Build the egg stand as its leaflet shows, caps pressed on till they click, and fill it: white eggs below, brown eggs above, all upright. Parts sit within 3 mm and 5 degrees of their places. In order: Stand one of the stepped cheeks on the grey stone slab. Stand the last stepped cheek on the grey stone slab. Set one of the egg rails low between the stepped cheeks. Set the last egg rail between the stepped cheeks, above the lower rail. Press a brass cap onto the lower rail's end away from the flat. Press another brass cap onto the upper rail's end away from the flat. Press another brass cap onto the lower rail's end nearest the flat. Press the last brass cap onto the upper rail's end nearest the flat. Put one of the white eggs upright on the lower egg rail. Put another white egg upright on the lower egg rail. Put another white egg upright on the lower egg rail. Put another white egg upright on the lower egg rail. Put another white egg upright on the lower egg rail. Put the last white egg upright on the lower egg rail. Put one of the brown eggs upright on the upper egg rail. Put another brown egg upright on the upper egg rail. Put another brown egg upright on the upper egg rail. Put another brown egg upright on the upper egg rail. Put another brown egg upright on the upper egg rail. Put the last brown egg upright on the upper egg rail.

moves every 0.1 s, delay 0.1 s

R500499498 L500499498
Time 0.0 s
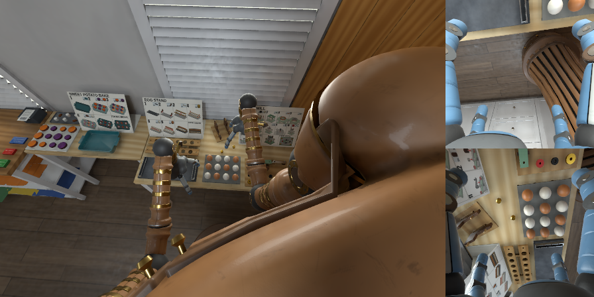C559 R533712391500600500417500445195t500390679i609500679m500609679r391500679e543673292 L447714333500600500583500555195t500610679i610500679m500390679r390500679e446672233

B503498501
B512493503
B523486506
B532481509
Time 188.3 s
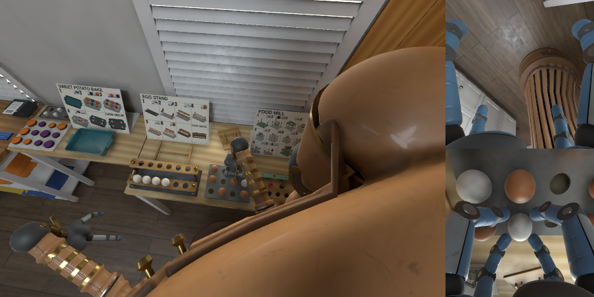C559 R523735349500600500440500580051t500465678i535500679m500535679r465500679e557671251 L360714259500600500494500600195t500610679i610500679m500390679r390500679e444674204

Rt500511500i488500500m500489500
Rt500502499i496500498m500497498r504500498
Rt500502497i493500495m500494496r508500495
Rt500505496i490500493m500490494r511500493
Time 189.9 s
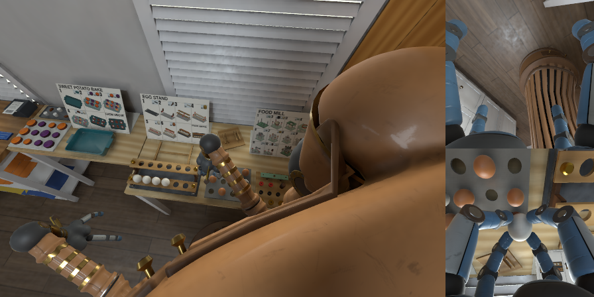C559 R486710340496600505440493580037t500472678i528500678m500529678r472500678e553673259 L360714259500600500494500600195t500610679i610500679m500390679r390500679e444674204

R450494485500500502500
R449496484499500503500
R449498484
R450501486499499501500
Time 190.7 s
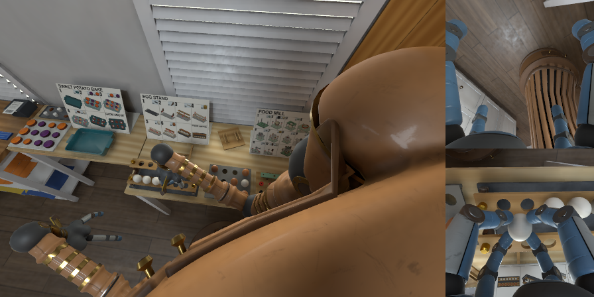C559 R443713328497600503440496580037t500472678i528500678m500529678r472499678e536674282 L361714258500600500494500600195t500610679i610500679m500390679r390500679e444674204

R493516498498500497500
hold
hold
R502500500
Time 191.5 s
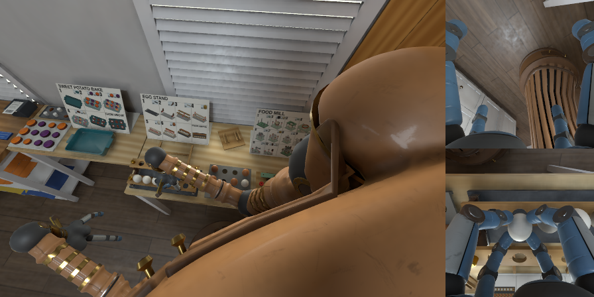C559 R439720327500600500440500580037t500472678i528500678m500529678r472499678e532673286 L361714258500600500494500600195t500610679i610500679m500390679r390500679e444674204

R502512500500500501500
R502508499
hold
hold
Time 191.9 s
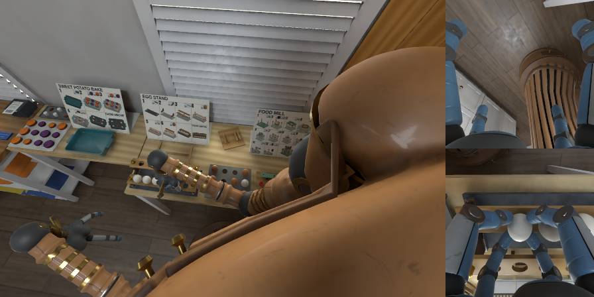C559 R439725327500600500440500580037t500472678i528500678m500529678r472499678e533673285 L361714258500600500494500600195t500610679i610500679m500390679r390500679e444674204

Rt500506497r510501496
hold
R502501500t500503499i495500498m500496499r505501498
R502502499t500500501i500500501m500499500r501500500
R501502499t500499500i501500500m500501500r499500500
Rt500498500i501500500m500502500r498500500
Rt500498499i502500499m500502499r498500499
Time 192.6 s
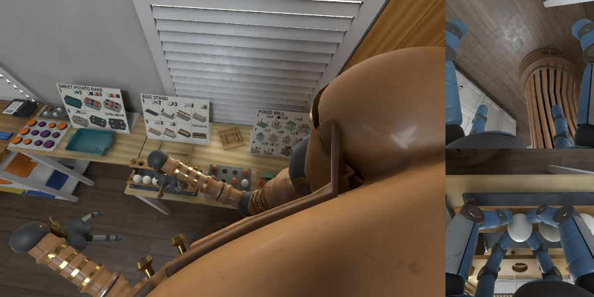C559 R439725327500600500440499580040t500471679i530500679m499530678r470499679e533673285 L361714258500600500494500600195t500610679i610500679m500390679r390500679e444674204

Rt500497500i503500500m500503500r498500500
Rt500497500i503500500m500503500r497500500
Rm500501500
R502493500t500498500i502500500m500501500r497500500
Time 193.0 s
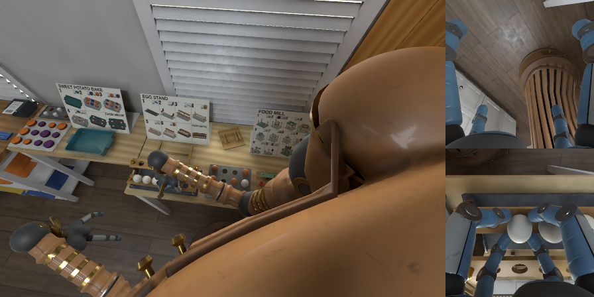C559 R439725327500600500440500580046t500467678i533500679m500533678r468500679e533673285 L361714258500600500494500600195t500610679i610500679m500390679r390500679e444674204

R502482500i502500500m500501500
R506473501501500502500
R515468501502500504500m500502500
R529473501502500504500t500499501m500501501
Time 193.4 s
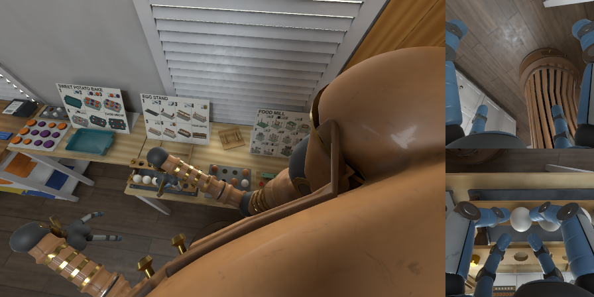C559 R441717327497600501440497580048t500466678i535500679m500534678r465500679e534673285 L361714258501600500494500600195t500610679i610500679m500390679r390500679e444674204

R543484503
R550496503
R551504503
R551507502500500498500
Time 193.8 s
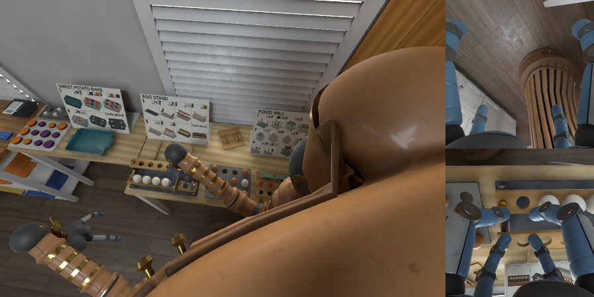C559 R459711328494600503440494580051t500465679i535500679m500535679r465500679e543674273 L361714258501600500494500600195t500610679i610500679m500390679r390500679e444674204

R551508502500500497500e519496466
R552508502e517495467
R552508501500500498500
R552508501500500497500
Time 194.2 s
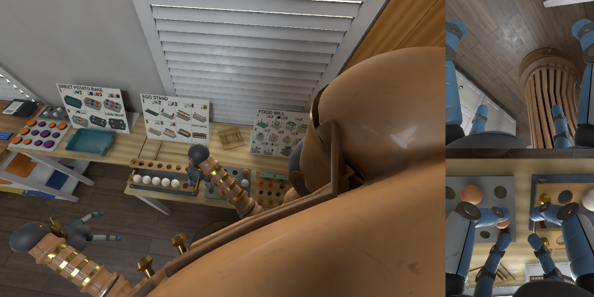C559 R481714329496600502440496580050t500465679i535500679m500535679r465500679e553673258 L361714259501600500494500600195t500610679i610500679m500390679r390500679e444674204

R552507502
R552507502499500498500
R552508500
R552508500499501498500
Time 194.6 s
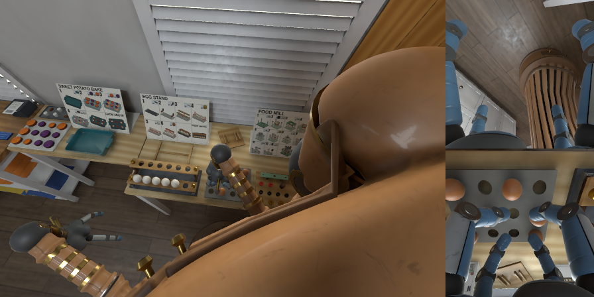C559 R503718329498600501439498579050t500465679i535500679m500535679r465500679e560669246 L360714259501600500494500600195t500610679i610500679m500390679r390500679e444674204

R552507502
R550507502
R547509502
R539510501
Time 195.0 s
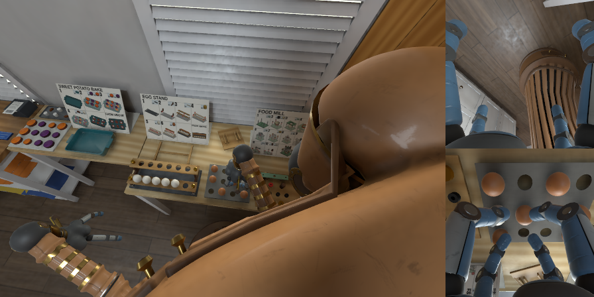C559 R526721330499600500440499580050t500465679i535500679m500535679r465499679e565665236 L360714259500600500494500600195t500610679i610500679m500390679r390500679e443674204

R528510500500500499500
R516507500
hold
hold
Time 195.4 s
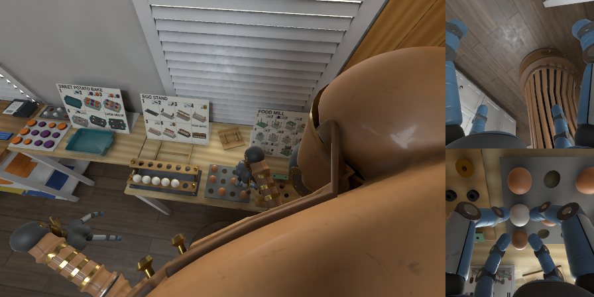C559 R536725330499600500440500580050t500465679i535500679m500535679r465499679e567664232 L360714259500600500494500600195t500610679i610500679m500390679r390500679e443674205

hold
R501500499
hold
R501500499
R500500499
hold
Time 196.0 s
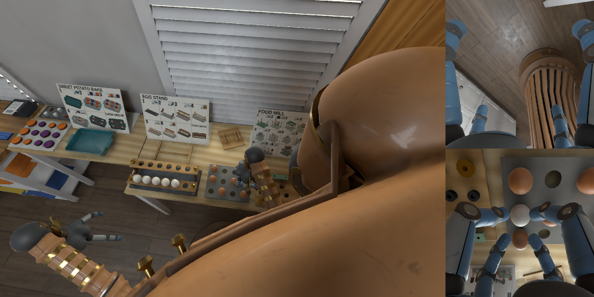C559 R536725330500600500440500580050t500465679i535500679m500535679r465500679e567663232 L360714259500600500494500600195t500610679i610500679m500390679r390500679e443674204

hold
hold
R501507500
R501515500
R501519500
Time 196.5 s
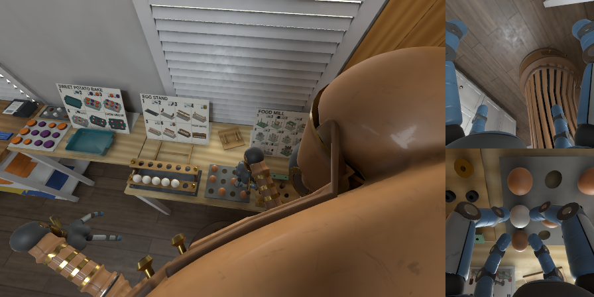C559 R536727330500600500440500580050t500465679i535500679m500535679r465500679e567663232 L360714259500600500494500600195t500610679i610500679m500390679r390500679e443674204

R500518500
R500515499
R500510499
R501505499
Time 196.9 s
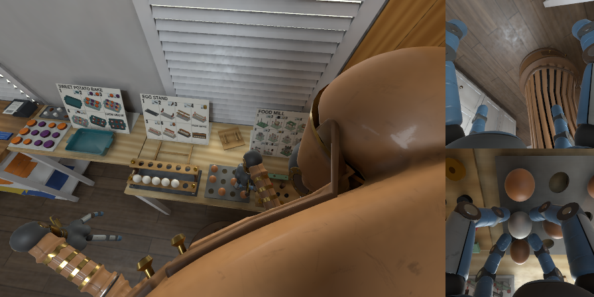C559 R536735330500600500440500580050t500465679i535500679m500535679r465499679e567663232 L360714259500600500494500600195t500610679i610500679m500390679r390500679e443674204

hold
hold
hold
Rt500506500i495500500m500494500r505500500
Rt500512500i489500500m500489500r510500500
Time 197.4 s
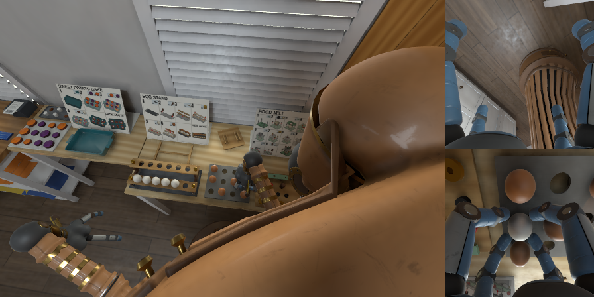C559 R536736331500600500440500580050t500465679i535500679m500535679r465500679e567663231 L360714259500600500494500600195t500610679i610500679m500390679r390500679e443674204

Rt500511500i489500500m500489500r511500500
Rt500503498i496500498m500495498r504500498
Rt500505495i493500495m501491494r506501495
Rt500508494i489500493m501488492r510500493
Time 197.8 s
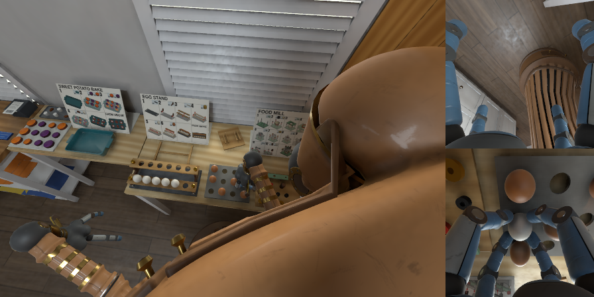C559 R536735331500600500440500580038t500471680i529500679m499529680r471500679e567663232 L360714259500600500494500600195t500610679i610500679m500390679r390500679e443674205

R500494499t500505498i493500497m501492496r506500498
R500485499t500505498i493501497r505500498
R495475499t500506497i492501496m500491496r507500497
R487466498t500505498i493501497m500492497r506500498
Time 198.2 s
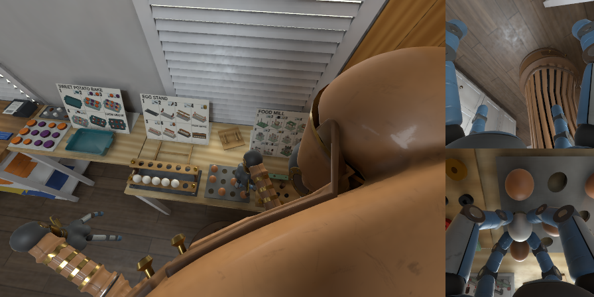C559 R535731330500600500440500580037t500472679i529500678m500529678r472499678e567663231 L360714259500600500494500600195t500610679i610500679m500390679r390500679e443674204

R475466497t500505498
R464473496500500500500t500506497i492500496m501491496r507500497
R456479496t500507497i491500496m501489495r508501496
R452484496501500501500i490500496r509501496
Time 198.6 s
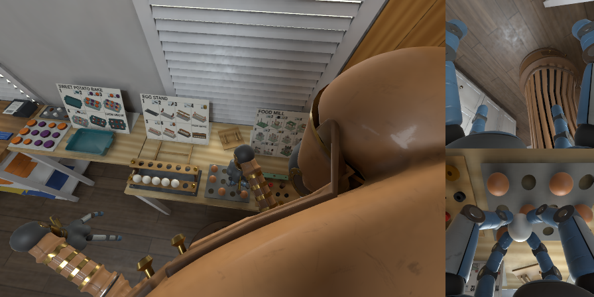C559 R522718329500600501440499580037t500472678i529500678m499529679r472499678e566665235 L360714259500600500494500600195t500610679i610500679m500390679r390500679e443674205

R451488496
R452491495r508500496
R452494495500499502500
R452496496
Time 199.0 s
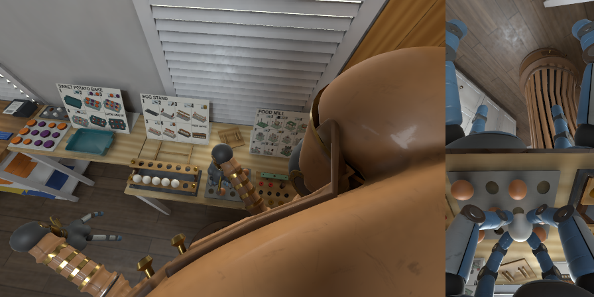C559 R500713328499600502440498580037t500472678i529500678m500529679r472500678e561669244 L360714259500600500494500600195t500610679i610500679m500390679r390500679e444674204

R452497497500500502500
R451498497
R450500496
R451502496
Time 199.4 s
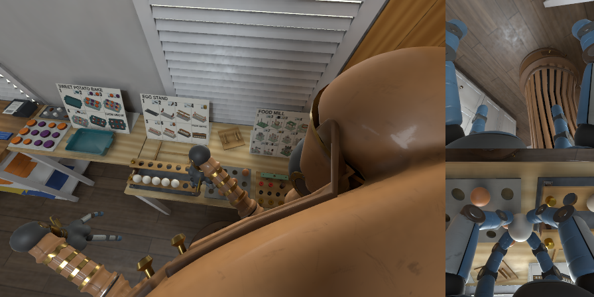C559 R478712326498600502440497580037t500472678i529500678m500529678r472500678e554672256 L360714259500600500494500600195t500610679i610500679m500390679r390500679e444674204

R452505497
R455508497
R464510497499500501500
R477512497498500499500
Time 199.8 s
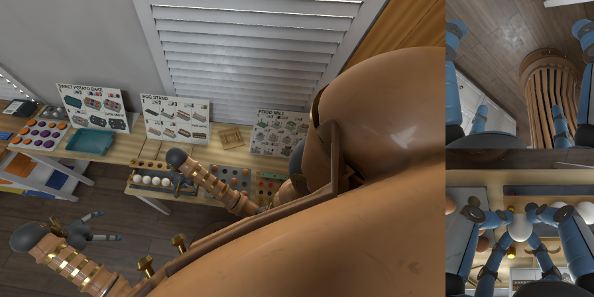C559 R457715325499600502440497580037t500472678i529500678m500529678r472500678e545674270 L361714258500600500494500600195t500610679i610500679m500390679r390500679e444674204

R489510498498500499500
hold
R501500500
Rt500504498i493501497m501492497r504500499
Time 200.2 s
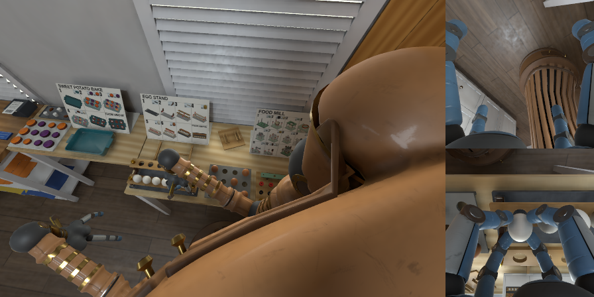C559 R453719324500600500440500580037t500472678i529500678m500529678r472500678e541674276 L361714258500600500494500600195t500610679i610500679m500390679r390500679e444674204

hold
hold
Rm501492496r505500498
R501499501
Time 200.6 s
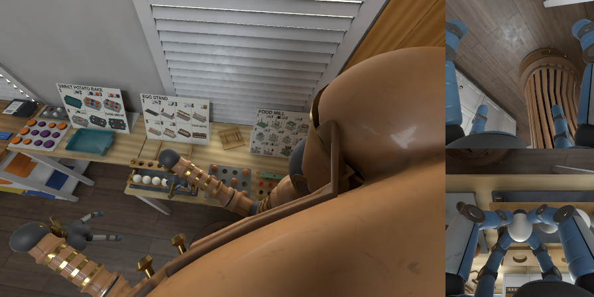C559 R453719325500600500440500580038t500472678i529500678m500529679r472499678e541674276 L361714258500600500494500600195t500610679i610500679m500390679r390500679e444674204

hold
hold
hold
R501508499
R502515499
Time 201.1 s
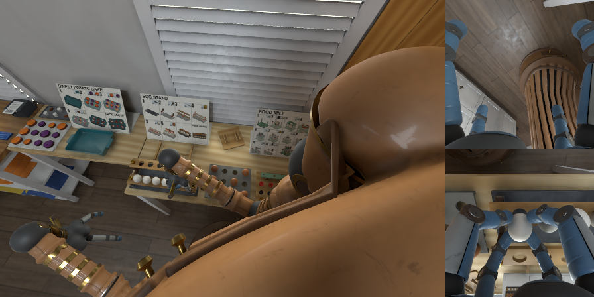C559 R452719325500600500440500580038t500472678i529500678m500529678r472499678e541674276 L361714258500600500494500600195t500610679i610500679m500390679r390500679e444674204

R502515500
R501510501t500505498i492501496m501491496r506500497
R501505500
Ri492501496m501490496r507500497
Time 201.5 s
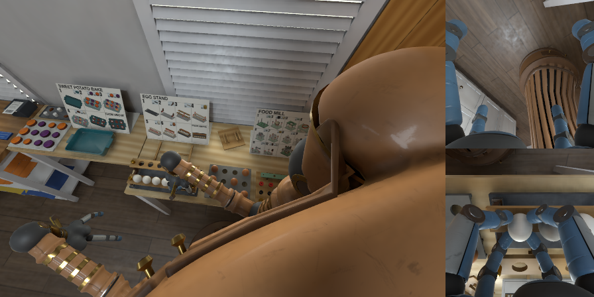C559 R453725325500600500440500580037t500472678i529500678m500529678r472499678e542674275 L361714258500600500494500600195t500610679i610500679m500390679r390500679e444674204

Rt500506497i491501496m501489495
Rt500507497i490501496r508500496
R501501499t500505498i493501497m501492496r506500497
Rt500502499i498500499m500497499r502500499
R501502500t500499500i501500500m500501500r499500500
Rt500498500i501500500m500501500r499500500
Rt500498500i502500500m500502500r498500500
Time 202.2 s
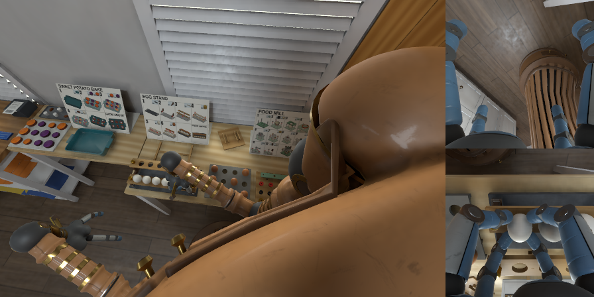C559 R452725325500600500440500580039t500471679i530499678m499530678r471499678e542674275 L361714259500600500494500600195t500610679i610500679m500390679r390500679e444674204

Rt500498500i502500500m500502500r498500500
Rt500497500i504500500m500504500r496500500
Ri502500500m500503500r497500500
R502497499t500497500i502500500
R501486500i501500501m501502501r498501501
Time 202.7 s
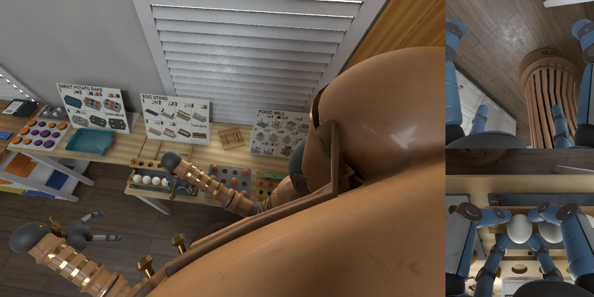C559 R452726325500600500440500580047t500467679i533499678m499533678r467499678e542674275 L361714258500600500494500600195t500610679i610500679m500390679r390500679e444674204

R502474501500500501500i502500501
R511466503502500503500
R523465507503500505500
R537476511502500504500
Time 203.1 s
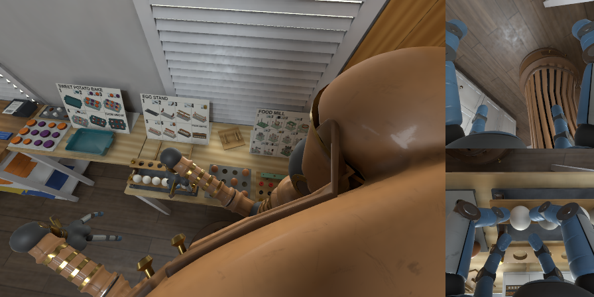C559 R454716326497600502440497580050t500465679i535499679m500535679r465500679e543674274 L361714258501600500494500600195t500610679i610500679m500390679r390500679e444674204

R548491515502500502500
R553504517
R552514517501500498500
R546523515500500497500
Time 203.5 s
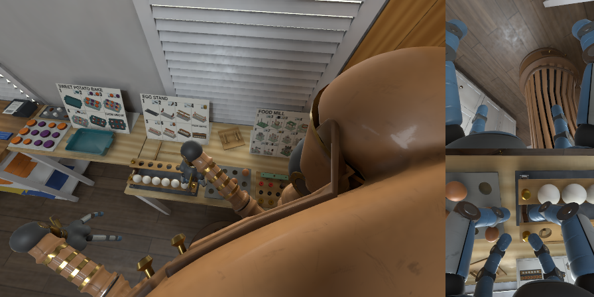C559 R472710332492600504440492580050t500465679i535499679m500535679r465500679e550674263 L361714259501600500494500600195t500610679i610500679m500390679r390500679e444674204

R538529512499500496500
R525528507498501495500
R512523503497500495500
R505513501498500497500
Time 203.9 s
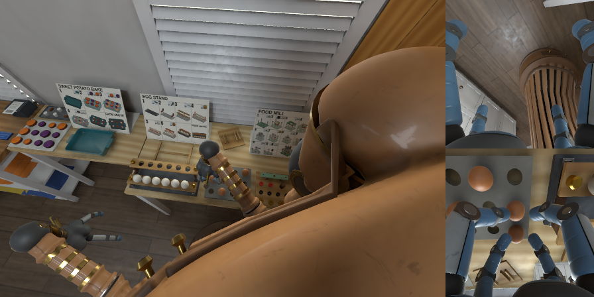C559 R488722337497600502440497580050t500465679i535499679m500535679r465500679e554672256 L360714259500600500494500600195t500610679i610500679m500390679r390500679e443674204

hold
R501499499
hold
hold
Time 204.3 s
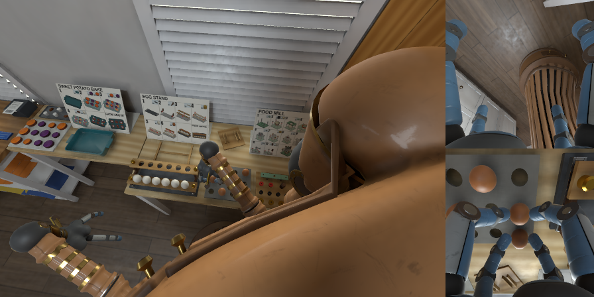C559 R490725337500600500440500580050t500465679i535499679m500535679r465500679e554673257 L361714258500600500494500600195t500610679i610500679m500390679r390500679e444674204

hold
R501507499
R501515499
R500519499e498499496
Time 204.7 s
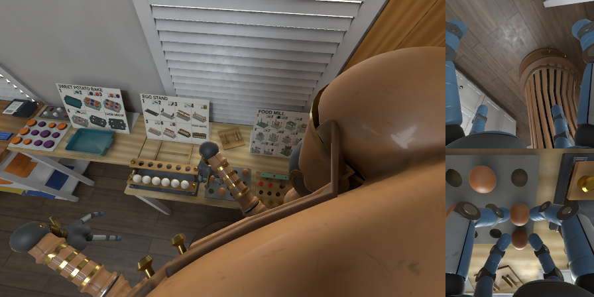C559 R490726337500600500440500580050t500465679i535499679m500535679r465500679e554673257 L360714259500600500494500600195t500610679i610500679m500390679r390500679e444674204

R500519499
R501515499
R501510498
R501505498
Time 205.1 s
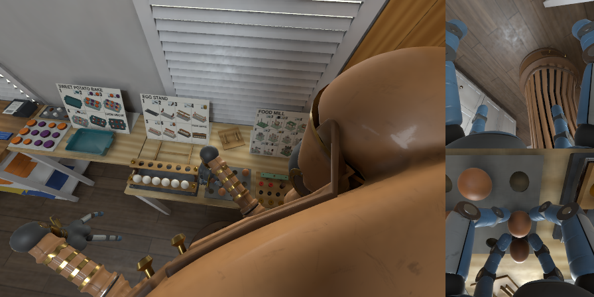C559 R490734337500600500440500580050t500465679i535499679m500535679r465500679e554672256 L361714259500600500494500600195t500610679i610500679m500390679r390500679e444674204

hold
R501500500
hold
Rt500502500i498501500m500497500r502500500
Rt500508500i492501500m500491500r508500500
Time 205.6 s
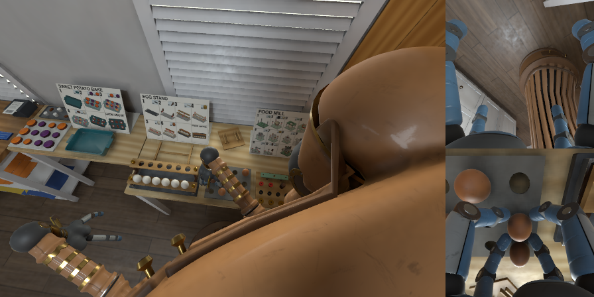C559 R490736337500600500440500580050t500465679i535499679m500535679r465500679e554672255 L360714259500600500494500600195t500610679i610500679m500390679r390500679e444674204

Rt500511500i488500500m500488499r512500500
Rt500501500i497500499m500496499r503500499
Rt500503497i495500496m500494496r505500496
Rt500506495i491500494m500490494r509500494
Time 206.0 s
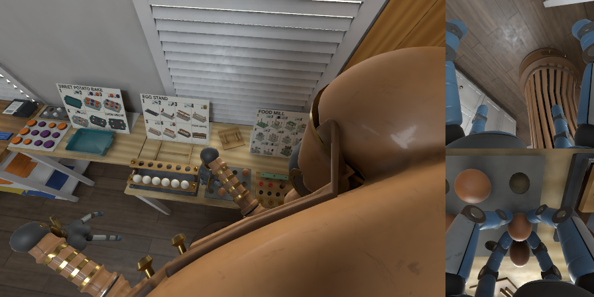C559 R490736337500600500440500580039t500470680i529500680m500529680r471500680e554672255 L360714259500600500494500600195t500610679i610500679m500390679r390500679e444674204

R501498499t500507496i490500495m500490495r510500495
R502488499r509500496
R501477499501500501500
R497465499502500503500
